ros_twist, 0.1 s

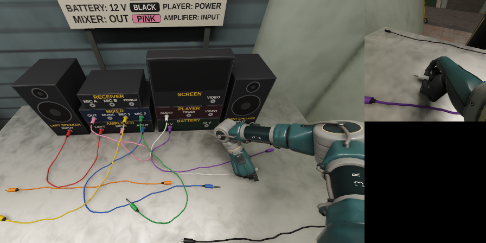R 418 -313 5, 2 -53 -85, -100 -4 0, 1, tips 17 34 105, 20 57 107, 6 44 69, -10 40 61, -21 39 56. Base. Camera 133 -8 652, 67 -3 -74, -5 -100 0

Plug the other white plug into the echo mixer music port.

twist: {linear: {x: -0.035, y: -0.005, z: 0.128}, angular: {x: 0.02, y: 0.03, z: 0.32}}
gripper: {position: 0.000}
thumb: {thumb_x: 0.000, thumb_y: 0.000, thumb_z: 0.000}
index: {index_x: 0.000, index_y: 0.000, index_z: 0.000}
middle: {middle_x: 0.001, middle_y: 0.000, middle_z: -0.012}
ring: {ring_x: 0.001, ring_y: 0.000, ring_z: -0.017}
little: {little_x: 0.000, little_y: 0.000, little_z: 0.000}
cmd_vel: {linear: {x: 0.000, y: 0.000}, angular: {z: 0.00}}
